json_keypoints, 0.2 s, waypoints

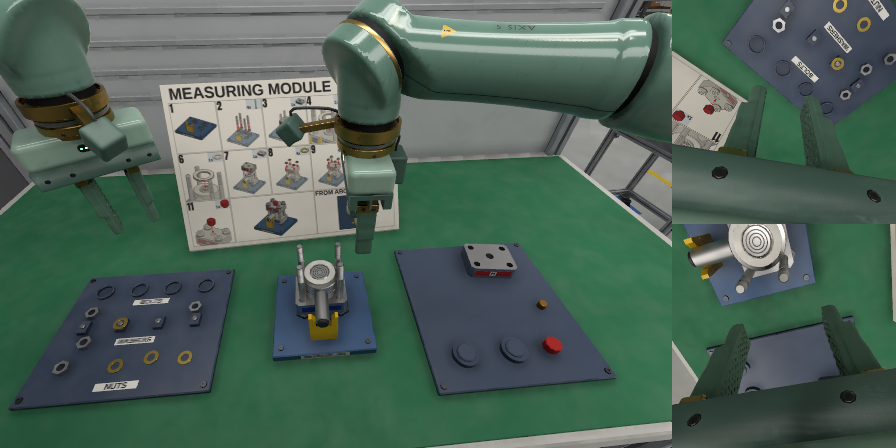R 494 -34 152, 0 0 -100, 100 6 0, 60. L 480 255 182, 0 0 -100, -57 82 -1, 30. Base. Camera 183 0 434, 75 0 -67, 0 -100 0
{"right": {"points": [493.8, -33.8, 272.0, 454.0, -36.2, 152.0, 534.1, -31.4, 152.1]}, "left": {"points": [479.6, 255.2, 302.4, 465.8, 275.2, 182.2, 494.5, 234.3, 182.5]}, "base": [0.0, 0.0, 0.000]}

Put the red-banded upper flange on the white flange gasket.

{"right": {"points": [505.4, -80.7, 269.5, 463.5, -82.5, 149.4, 547.6, -78.9, 149.5]}, "left": {"points": [479.4, 255.0, 302.6, 465.6, 275.1, 182.5, 494.3, 234.2, 182.7]}, "base": [-0.1, 0.0, 0.000]}
